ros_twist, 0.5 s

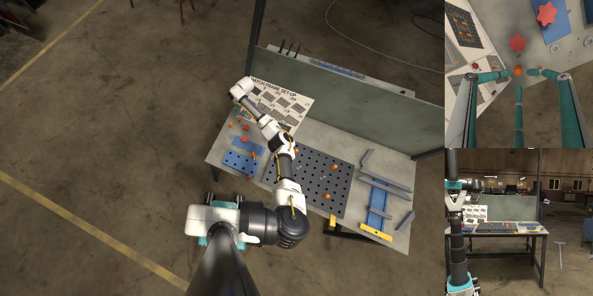R 694 -47 920, 0 0 -100, -24 97 0, 40, tips 0 -26 199, 23 13 199, -23 13 200. Base. Camera 35 1 1971, 36 4 -93, 11 -99 0

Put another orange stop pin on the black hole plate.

twist: {linear: {x: -0.001, y: -0.002, z: -0.030}, angular: {x: 0.00, y: 0.00, z: 0.00}}
gripper: {position: 0.034}
thumb: {thumb_x: 0.000, thumb_y: 0.008, thumb_z: -0.002}
index: {index_x: -0.009, index_y: -0.004, index_z: -0.002}
middle: {middle_x: 0.012, middle_y: -0.007, middle_z: -0.003}
cmd_vel: {linear: {x: 0.000, y: 0.000}, angular: {z: 0.000}}
